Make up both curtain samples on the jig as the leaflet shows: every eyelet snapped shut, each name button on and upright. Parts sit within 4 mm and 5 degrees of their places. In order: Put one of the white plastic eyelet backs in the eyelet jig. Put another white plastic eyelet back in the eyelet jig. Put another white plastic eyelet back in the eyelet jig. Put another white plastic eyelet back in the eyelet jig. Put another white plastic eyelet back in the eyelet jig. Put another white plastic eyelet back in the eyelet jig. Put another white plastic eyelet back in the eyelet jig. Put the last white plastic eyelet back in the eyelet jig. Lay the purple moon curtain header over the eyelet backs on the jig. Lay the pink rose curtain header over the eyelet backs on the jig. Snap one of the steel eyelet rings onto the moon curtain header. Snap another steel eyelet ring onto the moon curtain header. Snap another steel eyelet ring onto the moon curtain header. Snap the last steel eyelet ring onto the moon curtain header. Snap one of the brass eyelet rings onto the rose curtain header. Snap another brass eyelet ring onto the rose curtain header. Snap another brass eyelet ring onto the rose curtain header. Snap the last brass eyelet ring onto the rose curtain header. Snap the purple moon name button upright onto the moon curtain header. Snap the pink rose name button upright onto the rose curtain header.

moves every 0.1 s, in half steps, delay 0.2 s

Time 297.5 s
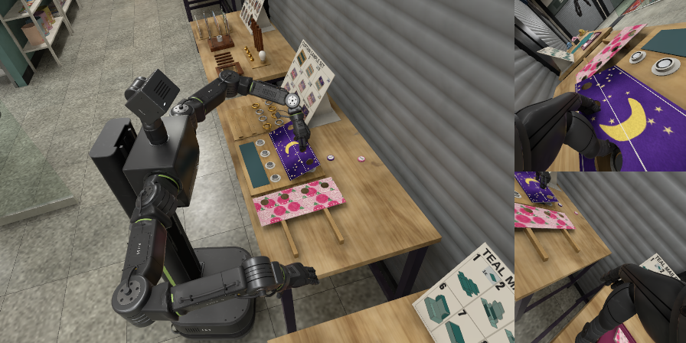C545 R499720359499600500585500553081t513490603i518589604m503589605r489590602l476588586e407687339 L519761548500600497473503596033t512483604i520435605m505440604r492464547l482465543e446695587

L495510498
L495512498
L497510499
hold
L498504501
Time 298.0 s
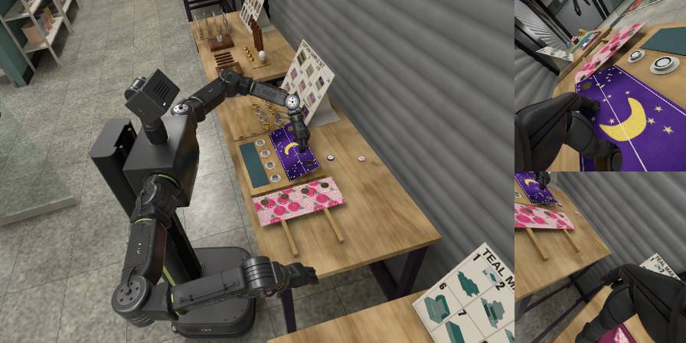C545 R499720359499600500585500553081t513490603i518589604m503589605r489590602l476588586e407687339 L519762547500600497473503596033t512483604i520435605m505440604r492464547l482465543e447694587

hold
L498500501
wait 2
Lt501497500i500503500
L500500500500502500500t501500500i500501500
Lt500501500i500499500m500499500
L501500502500504500500t500501500i500499500m500498500
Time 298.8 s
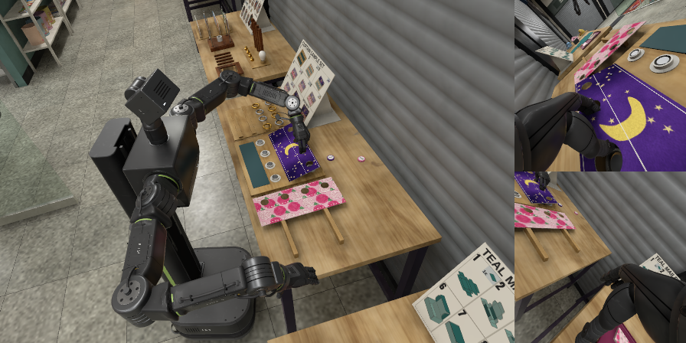C545 R499720359499600500585500553081t513490603i518589604m503589605r489590602l476588586e407687339 L519763547500600497473503596034t513484604i520435605m505440604r492464547l482465543e447695587

Lt500502500i500498500m500497500
L500498500500504500500t500502500i500498500m500496500
Lt500506500i500494500m500493501r500501503l500502502
Lt500507500i500495500m500493501l500501502
Lt500508500i500497500r500502506l500502505
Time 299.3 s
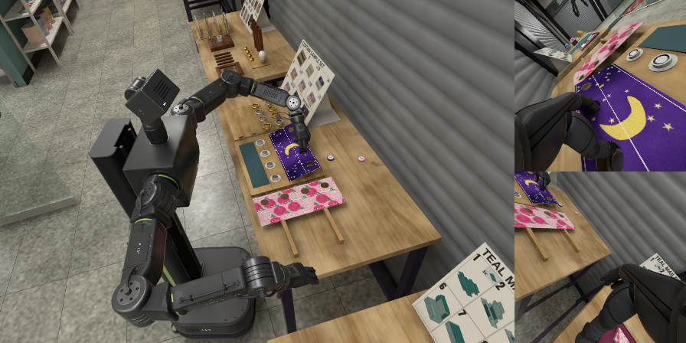C545 R499720359499600500585500553081t513490603i518589604m503589605r489590602l476588586e407687339 L519763547500600497475503597042t513487604i520430605m505435605r492464547l482465543e448695586

L498500501l500500503
Lt499508500i500502500m500499500r500500503l500500502
Lr500500503l501501503
Lt499508500i500502500l501501503
L498502505
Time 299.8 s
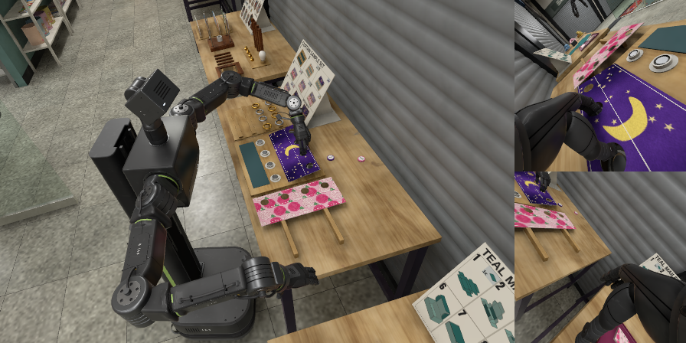C545 R499720358499600500585500553081t513490603i518589604m503589605r489590602l476588586e407687339 L519763547500600497476503597048t513489605i520428605m505430605r492466553l482466547e448695586

L497502508500498500500t499509499
Li499502500
L496500511
Lt499511500
hold
L498500505t500501500
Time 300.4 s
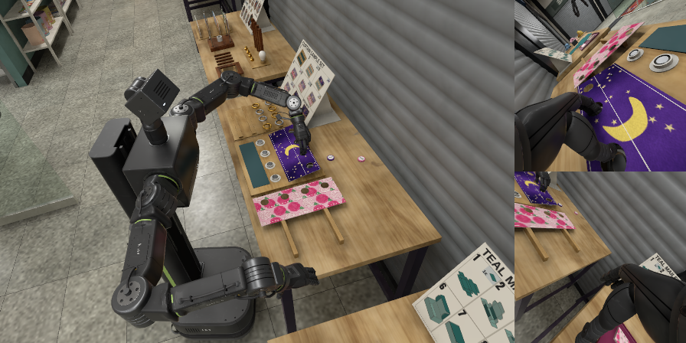C545 R499720358499600501585500553081t513490603i518589604m503589605r489590602l476588586e407687339 L519763547500600497475503597047t513489604i520429605m505430605r492466555l482467550e448695586

Lt500495500i501500500
Lt500494500
Li500499500
Lt500497500
hold
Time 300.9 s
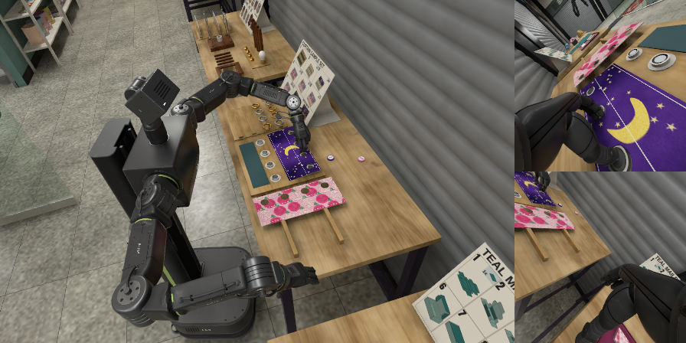C545 R499720359499600500585500553081t513490603i518589604m503589605r489590602l476588586e407687339 L519763548500600497475502597052t512494604i520431605m505430605r492466555l482467550e448695586

L499500498
Lt500499501
L500500496
L500498496t500498501
L502500495
L502500495
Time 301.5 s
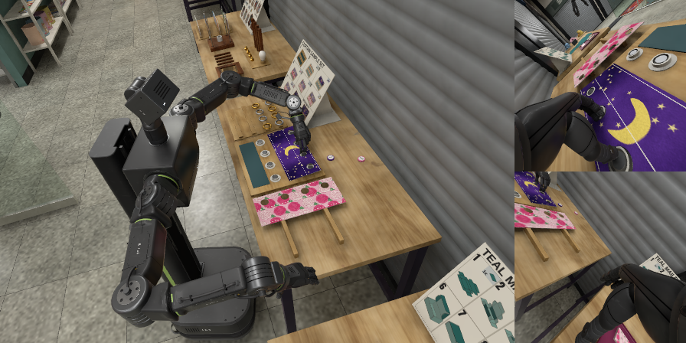C545 R499720359499600500585500553081t513490603i518589604m503589605r489590602l476588586e407687339 L519763548500600498475502597051t512493605i520430605m505430605r492466555l482467550e448695586

L502500495t501497500
Lt500497499
hold
hold
hold
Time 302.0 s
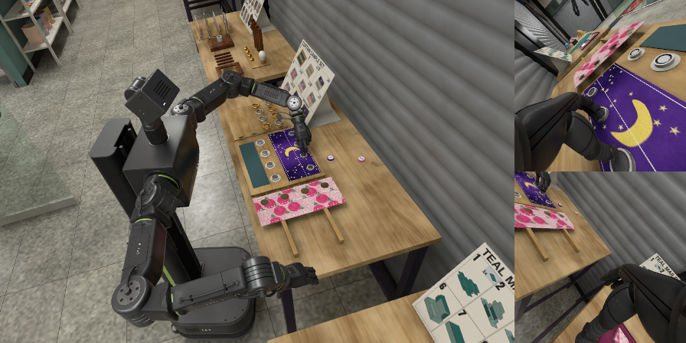C545 R499720359499600500585500553081t513490603i518589604m503589605r489590602l476588586e407687339 L520763547500600498475502597049t513491605i520430605m505430605r492466555l482467550e448695586

L500482500t500502500i500498500m500497500
L498468496500498500500t500508500i500494500m500493500
L497460484500488500500m500494500
L491466469500478500500t500505500
L489476454500468500500
L485488443500462500500
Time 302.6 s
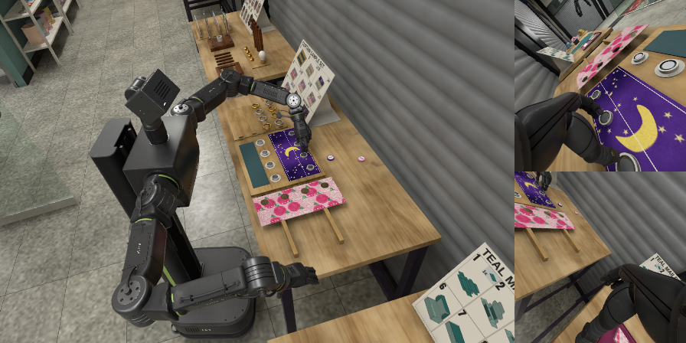C545 R499720359499600500585500553081t513490603i518589604m503589605r489590602l476588586e407687339 L520758545500600498470502595061t513498604i520424605m505424605r492466555l482467550e447693587

L485494438500458500500e490480507
Re503504501 L486496436499456498500
L485496434499456498500e502476499
Re503506501 L484496432499456498500
L484496432497456499500e517474489
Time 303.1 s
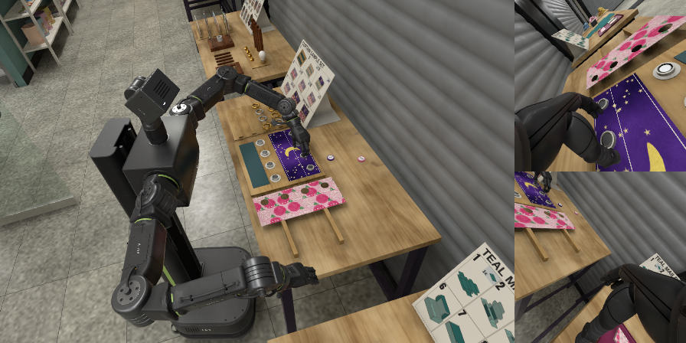C545 R499720359499600500585500553081t513490603i518589604m503589605r489590602l476588586e407688339 L518757533500600499444501583062t513498604i520424605m505424605r492466555l482467550e444690588

L482498433497456499500
L484496432497456499500
L484496432500456500500
L486496431500456500500
L488496430499456498500
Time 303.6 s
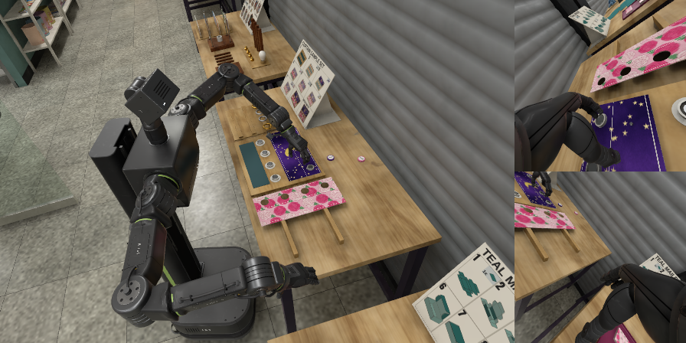C545 R499720359499600500585500553081t513490603i518589604m503589605r489590602l476588586e407687339 L514757519501600499422501562062t513498604i520424605m505424605r492466555l482467550e448687586

L489498432499454498500e549510463
Re503506501 L490498434499454498500
L490496434499454498500
L488496435499456498500
L487498433499456498500
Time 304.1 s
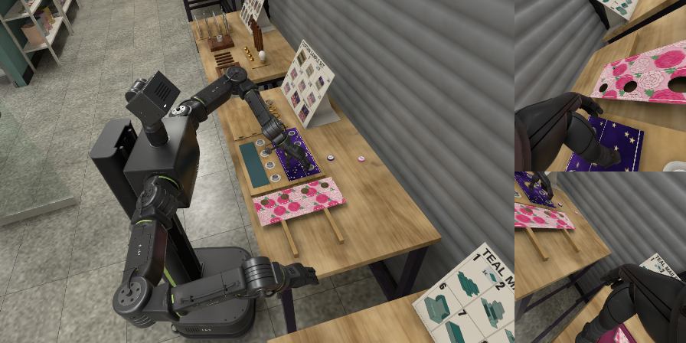C545 R499720359500600500585500553081t513490603i518589604m503589605r489590602l476588586e407689339 L513757507501600500407501538062t513498604i520424605m505424605r492466555l482467550e456688580

L486498431497456499500
L486498431499456498500e565506419
L483496430500456500500e564492408
Re502500499 L484496432500456500500e561480398
L483498435500456500500e556472392
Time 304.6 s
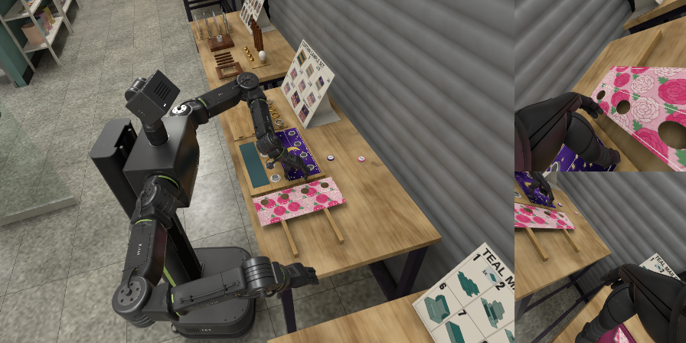C545 R499720359499600500585500553081t513490603i518589604m503589605r489590602l476588586e407688339 L510756493502600499400502508062t513498604i520424605m505424605r492466555l482467550e468690567

L485504443500460500500e546464395
L488508453500466500500e535456400
L492520470500478500500e524462421
L496526487e515470444
L496526497e508480462
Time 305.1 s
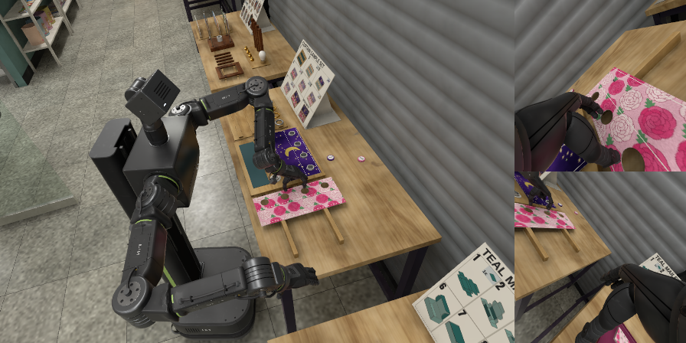C545 R499720358499600500585500553081t513490603i518589604m503589605r489590602l476588586e407688339 L508757480502600500402502480062t513498604i520424605m505424605r492466555l482467550e479684547

L498520501
Le501492484
hold
hold
hold
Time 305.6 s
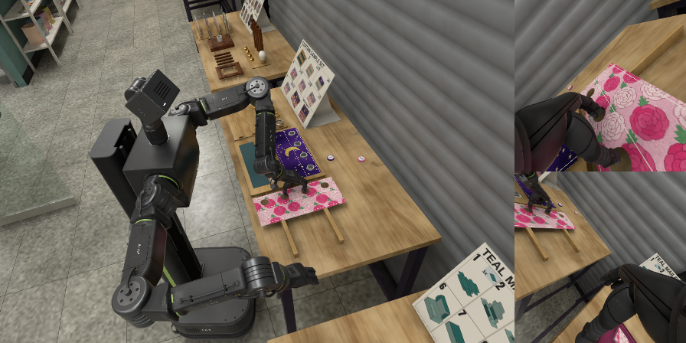C545 R499720359499600500585500553081t513490603i518589604m503589605r489590602l476588586e407688339 L508762479502600500403502477062t513498604i520424605m505424605r492466555l482467550e481680539

L497500504
hold
hold
L500500504e501492493
L500504504
L500508504e501486484
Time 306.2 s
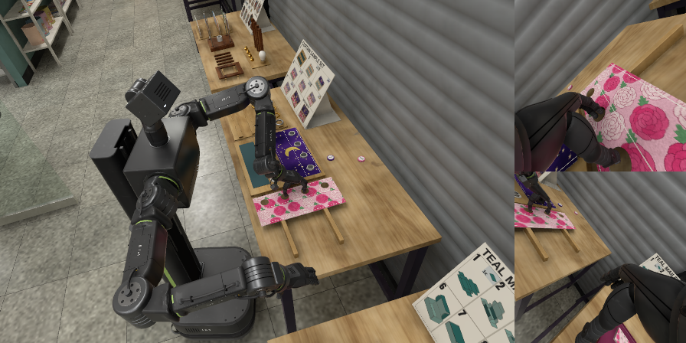C545 R499720359499600500585500553081t513490603i518589604m503589605r489590602l476588586e407688339 L507762479502600500403502477062t513498604i520424605m505424605r492466555l482467550e481679539

L497514504
L499518503
L499518503
L497518504
L497514504
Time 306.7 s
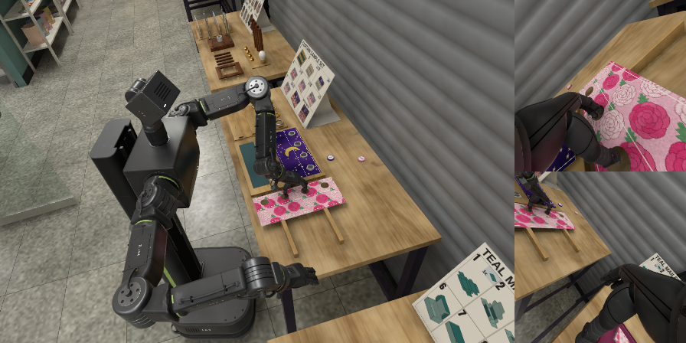C545 R499720358499600501585500553081t513490603i518589604m503589605r489590602l476588586e407688339 L508764480502600500403502477062t513498604i520424605m505424605r492466555l482467550e481678537

L497512504
L498508501
L498506501
hold
L499502503
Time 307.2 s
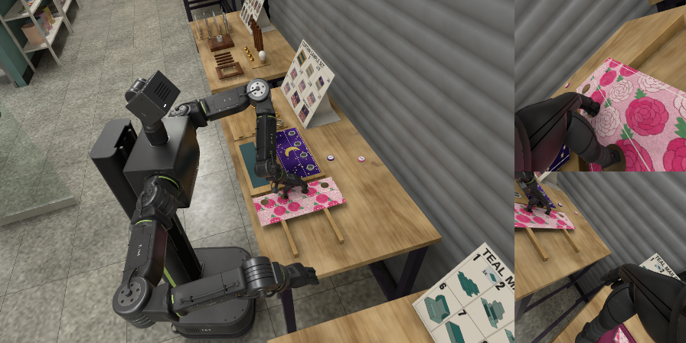C545 R499720359499600500585500553081t513490603i518589604m503589605r489590602l476588586e407688339 L508767480502600500403502477062t513498604i520424605m505424605r492466555l482467550e481680536

hold
hold
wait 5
Lt500493500i500505500m500506500
Lt500488500i500511500m500511500
Lt500487500i500512500m500512500
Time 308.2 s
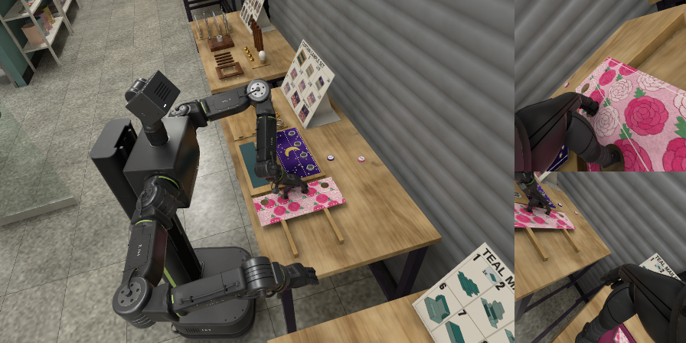C545 R499720358499600500585500553081t513490603i518589604m503589605r489590602l476588586e407688339 L508768480502600500403502477061t513498604i520424605m505424605r492466555l482467550e481681536

Lt500489500i500511500m500511500
Lt500497500i500501500m500501500
Lt500494499i500501499m500500499r500500498l500500498
Lt501493499i500502499
Lt501492499i499506499m500504499r500500497l501500498
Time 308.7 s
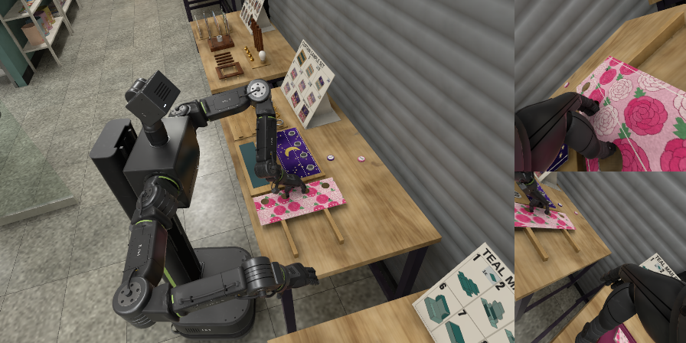C545 R499720358499600500585500553081t513490603i518589604m503589605r489590602l476588586e407688339 L508768480502600500403502477038t512486605i520434606m505437605r492466555l482467550e481681536

Li499507500l501500498
Lr500500498
Lt501494499m500502500r500500498l500500498
Lt501493499i500507499r500500498l500500498
L499498503r500500498l500500498
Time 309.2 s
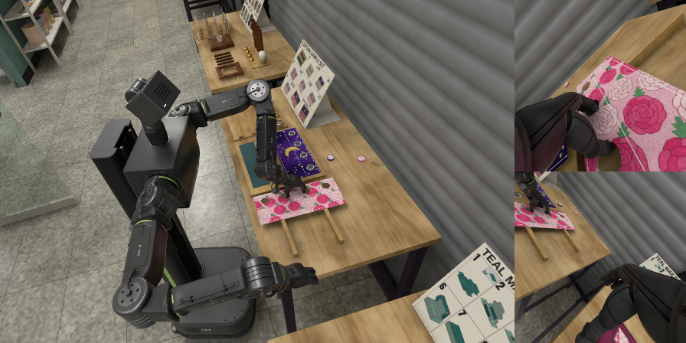C545 R499720358499600500585500553081t513490603i518589604m503589605r489590602l476588586e407688339 L508768480502600500403502477033t513483604i520435605m505440604r492466551l483467547e481681536

L499496503
L500492504r500500498l500499499
L499486503e500488496
L498482501
L498476501
L496472502r500499499l500499499
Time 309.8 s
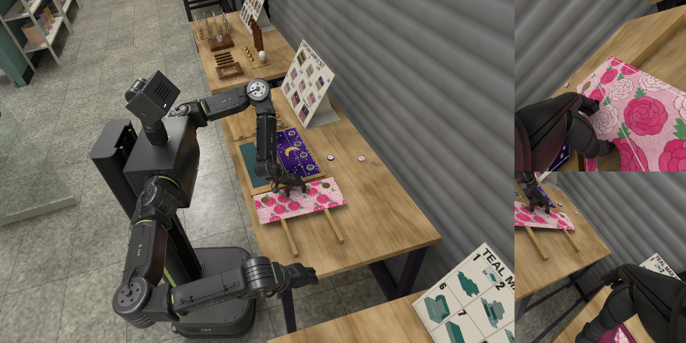C545 R499720359499600501585500553081t513490603i518589604m503589605r489590602l476588586e407687339 L508766480502600500403502477033t513483604i520436605m505440604r492466549l483466544e481679536

L496468502
L496466502
L496466502
L497466504i499505500r499499499l499499499
L499468503e493472499
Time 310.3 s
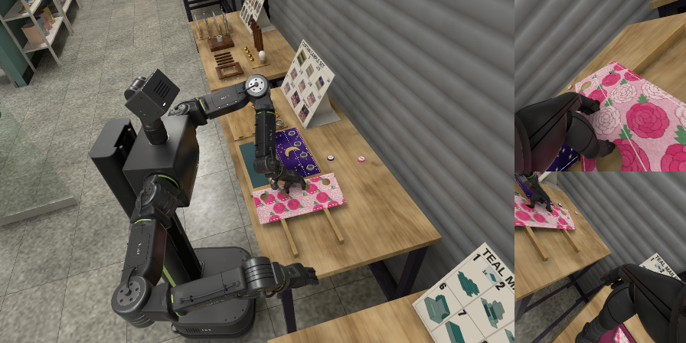C545 R499720358499600501585500553081t513490603i518589604m503589605r489590602l476588586e407687339 L508761480502600500403502477032t513483604i520436605m505441604r492465548l482465543e481676538

L499472503e492466493
L498476501i499508499r500499500
L498482501e495470485
L498488501
Li500506500
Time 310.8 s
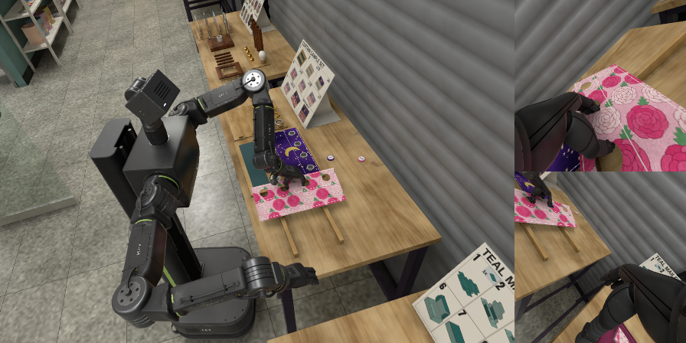C545 R499720358499600500585500553081t513490603i518589604m503589605r489590602l476588586e407688339 L508755480502600500403502477032t513483604i520435605m505441604r491464547l481464542e479670538

hold
hold
L495498509500504500500
L492498515500510500500
L487498524499518498500
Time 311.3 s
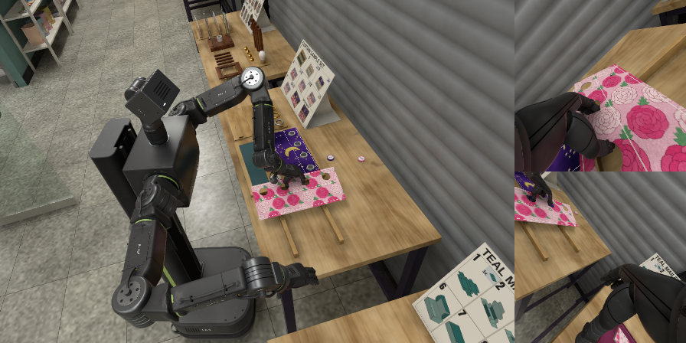C545 R499720359499600500585500553081t513490603i518589604m503589605r489590602l476588586e407687339 L508754480502600500403502477032t513483604i520435606m505441604r491464547l481464542e479668537

L485498532499524498500
L481498543500530500500
L477498549500534500500e473502576
L476498552500536500500e466514590
L476498552500538500500e461526597
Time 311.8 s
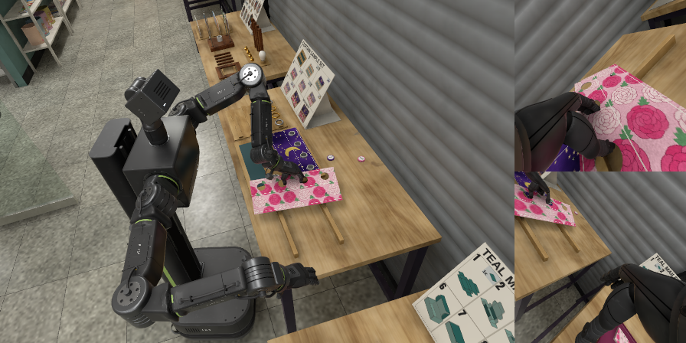C545 R499720358499600501585500553081t513490603i518589604m503589605r489590602l476588586e407688339 L506754484502600500401502489032t513483604i520435606m505441604r491464547l481464542e477667544

L476498550500538500500e454534601
L476498550500538500500i499507499e448536599
L476498550500538500500e440536596
L475498553500538500500e434534593
L475498553498538501500e428534589
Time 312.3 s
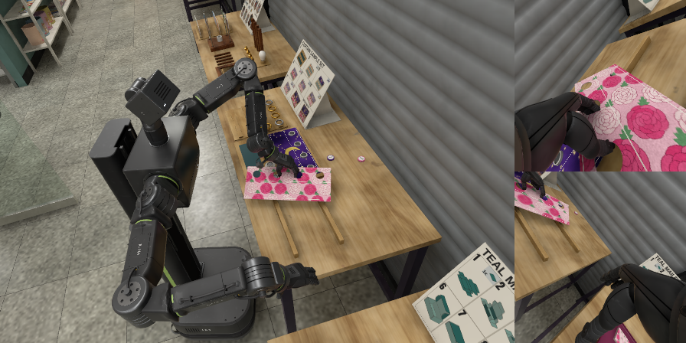C545 R499720359499600501585500553081t513490603i518589604m503589605r489590602l476588586e407688339 L501754494502600499401502515032t513483604i520435606m505441604r491464547l481464542e469671563

L475498553498538501500e424534582
L476498552498538501500e423532574
Re503502501 L476500552500538500500e421532566
L476502552500538500500
L474502551500538500500e420530551
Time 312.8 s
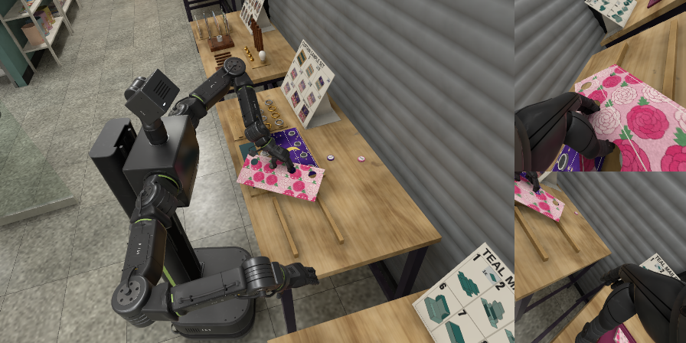C545 R499720359499600501585500553081t513490603i518589604m503589605r489590602l476588586e407687339 L496753506501600498410502544032t513483604i520436605m505441604r491464547l481464542e451679583

L474502551500538500500
L472504552500538500500e422534541
L473506554500538500500
L471506554500538500500e426534530
L470506553499538498500
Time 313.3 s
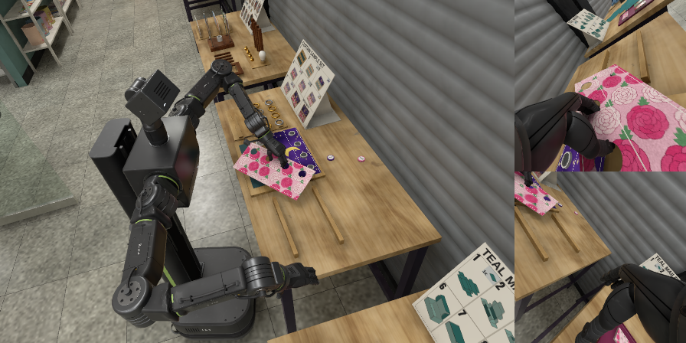C545 R499720359499600501585500553081t513490603i518589604m503589605r489590602l476588586e407688339 L492754515501600498423502564032t513483604i520436605m505441604r491464547l481464542e438684591

L470506553500538500500
L472504552500538500500
L472504552500540500500
L471506550500540500500
L472506547500540500500
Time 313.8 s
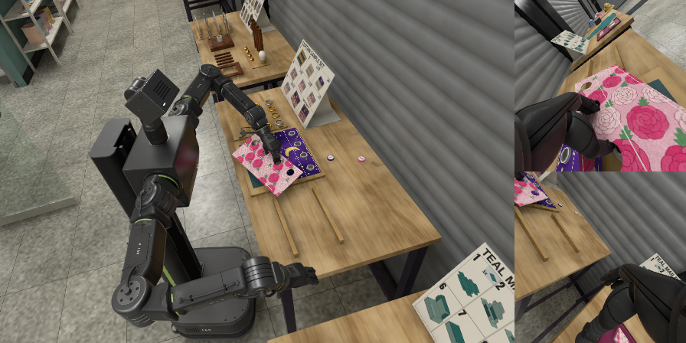C545 R499720359499600500585500553081t513490603i518589604m503589605r489590602l476588586e407688339 L486756525501600498442502582032t513483604i520436605m505441604r491464547l481464542e423690596

L475506544500536500500
L478504537500530500500
L484502530500524500500
L486502522500518500500
L491508513
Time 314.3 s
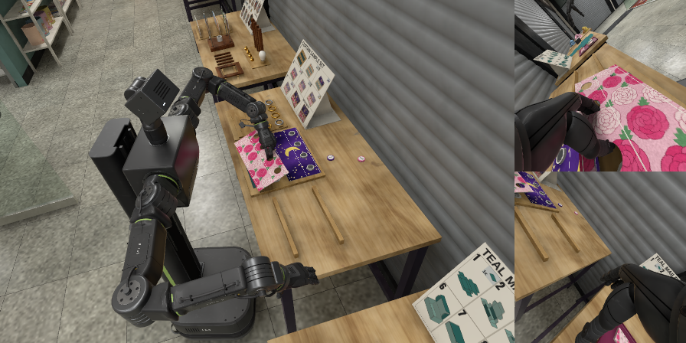C545 R499720359499600500585500553081t513490603i518589604m503589605r489590602l476588586e407688339 L481757535501600498465502594032t513483604i520436605m505441604r491464547l481464542e415693598

L495516507
L499518503
L498516501
L498510501
hold
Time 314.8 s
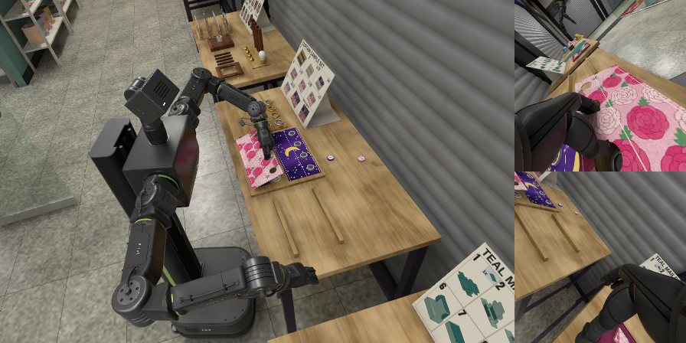C545 R499720359499600500585500553081t513490603i518589604m503589605r489590602l476588586e407687339 L480759538500600497473503596032t513483604i520436605m505441604r491464547l481464542e415693598

hold
hold
L500504500
L502508499
L502512499
L502512499
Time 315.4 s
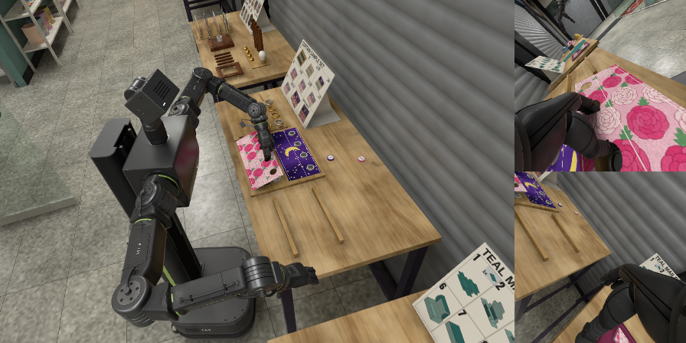C545 R499720359499600500585500553081t513490603i518589604m503589605r489590602l476588586e407688339 L480761538500600498473502596032t513483604i520436605m505441604r491464547l481464542e416693598

L501510502
L501506502
L501504502
hold
hold
